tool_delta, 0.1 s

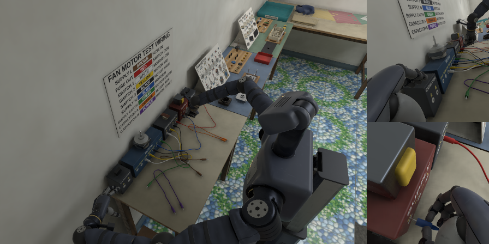R 25 1126 1185, -50 85 -12, 45 38 81, 1, tips 18 34 107, 19 56 108, 7 44 67, -10 42 59, -22 40 54. L -283 1013 510, 36 80 48, 13 47 -87, 96, tips 15 12 123, 21 -106 124, 4 -106 125, -13 -107 122, -28 -104 102. Camera 1166, 1 70 71, 100 -1 0

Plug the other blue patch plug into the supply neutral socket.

R502500500500500500499t500503499i501497498m500500499r500500500l500500500 L500500500500500500500
